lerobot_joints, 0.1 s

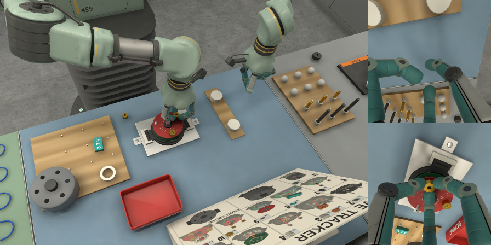R joints 107 -5 -109 80 -95 87 -118, 475 103 62, 0 0 -100, 99 -15 0, 13, tips 0 -16 146, 13 7 146, -11 6 145. L joints 99 63 -94 107 -123 113 -153, 458 358 80, 0 0 -100, -94 -34 -1, 9, tips 0 0 147, 16 -10 108, -16 -10 109. Torso joints 249. Base. Camera 845 -92 721, -44 27 -86, 40 91 8
{"right_j1.pos": 106.7, "right_j2.pos": -4.7, "right_j3.pos": -109.2, "right_j4.pos": 79.7, "right_j5.pos": -95.0, "right_j6.pos": 87.3, "right_j7.pos": -118.2, "right_grip.pos": 9, "right_thumb_x.pos": 0.0, "right_thumb_y.pos": -15.6, "right_thumb_z.pos": 145.6, "right_index_x.pos": 13.2, "right_index_y.pos": 6.8, "right_index_z.pos": 145.7, "right_middle_x.pos": -11.1, "right_middle_y.pos": 5.7, "right_middle_z.pos": 145.2, "left_j1.pos": 98.9, "left_j2.pos": 62.5, "left_j3.pos": -93.7, "left_j4.pos": 106.7, "left_j5.pos": -122.8, "left_j6.pos": 113.4, "left_j7.pos": -152.9, "left_grip.pos": 7, "left_thumb_x.pos": 0.0, "left_thumb_y.pos": -0.2, "left_thumb_z.pos": 146.8, "left_index_x.pos": 16.4, "left_index_y.pos": -9.7, "left_index_z.pos": 108.4, "left_middle_x.pos": -16.3, "left_middle_y.pos": -9.6, "left_middle_z.pos": 108.5, "t1.pos": 249.1, "forward.pos": 0.0, "left.pos": 0.0, "turn_left.pos": 0.0}

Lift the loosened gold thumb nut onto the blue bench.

{"right_j1.pos": 107.3, "right_j2.pos": -5.1, "right_j3.pos": -109.8, "right_j4.pos": 79.3, "right_j5.pos": -93.8, "right_j6.pos": 86.9, "right_j7.pos": -153.0, "right_grip.pos": 0, "right_thumb_x.pos": 0.0, "right_thumb_y.pos": -9.1, "right_thumb_z.pos": 142.7, "right_index_x.pos": 4.1, "right_index_y.pos": 0.6, "right_index_z.pos": 140.9, "right_middle_x.pos": -3.5, "right_middle_y.pos": 2.3, "right_middle_z.pos": 141.4, "left_j1.pos": 98.9, "left_j2.pos": 62.5, "left_j3.pos": -93.7, "left_j4.pos": 106.8, "left_j5.pos": -122.8, "left_j6.pos": 113.4, "left_j7.pos": -152.9, "left_grip.pos": 7, "left_thumb_x.pos": 0.0, "left_thumb_y.pos": -0.6, "left_thumb_z.pos": 146.8, "left_index_x.pos": 16.5, "left_index_y.pos": -9.8, "left_index_z.pos": 108.7, "left_middle_x.pos": -16.5, "left_middle_y.pos": -9.8, "left_middle_z.pos": 109.3, "t1.pos": 249.1, "forward.pos": 0.1, "left.pos": 0.0, "turn_left.pos": 0.0}
